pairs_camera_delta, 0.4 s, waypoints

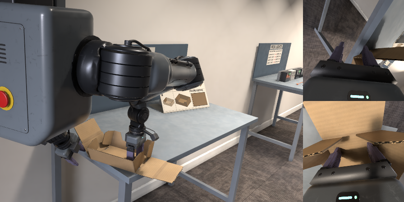R -71 249 1184, -9 95 29, -38 24 -89, 80. L -311 233 1177, 21 58 78, 32 -80 51, 56. Base. Camera 1449, 9 -95 -29

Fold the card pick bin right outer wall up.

R: position x=-1 y=+6 z=-1 rotation rx=+0.0 ry=-0.4 rz=-0.1 grip=+1 | L: position x=+29 y=-6 z=-13 rotation rx=-2.9 ry=+0.5 rz=-1.5 grip=+1 | base forward=+0 left=+0 turn_left=+0.0
